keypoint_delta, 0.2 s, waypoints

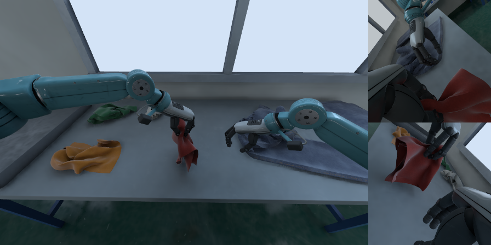R 197 369 298, -11 99 -3, -82 -7 56, 33, tips 15 23 124, 21 71 126, 4 71 125. L -2 320 314, 3 100 -1, -97 3 -24, 1, tips 16 -34 124, 22 -49 125, 5 -51 125. Base. Head 0 40. Camera 466, 0 64 77, 100 0 0

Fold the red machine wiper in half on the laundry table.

R512500511478498484477492497t500498500i500501500m500501500 L495494509510500497500500498t503469487i496520490m500508496 B500500500
